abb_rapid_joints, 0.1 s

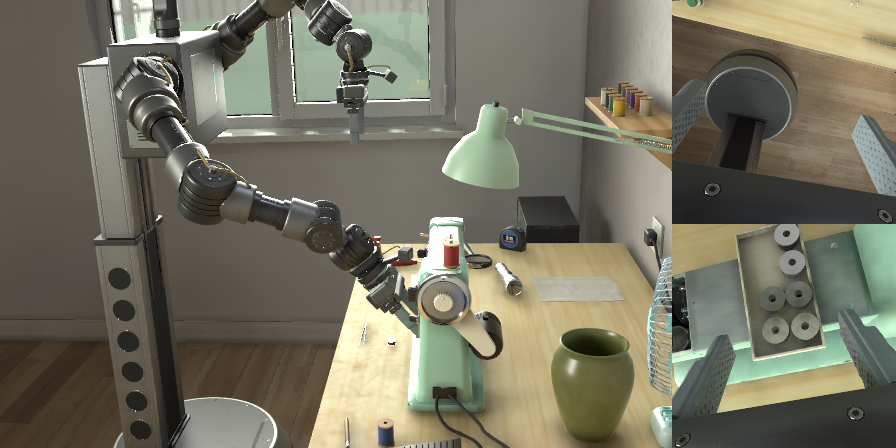R joints 48 50 -66 69 -28 -22 84, 675 -469 100, 64 0 -77, 0 -100 0, 78. L joints 128 -19 -130 76 -44 47 -169, 522 -81 412, 0 0 -100, 0 -100 0, 110. Torso joints 830. Camera 732 -1972 791, -14 94 -30, 99 13 -5
T_ROB_R: MoveAbsJ [47.9,49.8,-66.0,68.6,-27.7,-21.6,84.0], vmax, fine, tool0;
T_ROB_R: g_MoveTo 78.2;
T_ROB_L: MoveAbsJ [128.2,-18.6,-129.8,76.2,-44.0,46.5,-168.6], vmax, fine, tool0;
T_ROB_L: g_MoveTo 110.0;
Set_torso [830.2];

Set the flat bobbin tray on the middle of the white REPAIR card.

T_ROB_R: MoveAbsJ [46.7,52.1,-65.4,73.2,-28.1,-23.2,85.4], vmax, fine, tool0;
T_ROB_L: MoveAbsJ [128.1,-18.6,-129.9,76.1,-43.9,46.6,-168.7], vmax, fine, tool0;
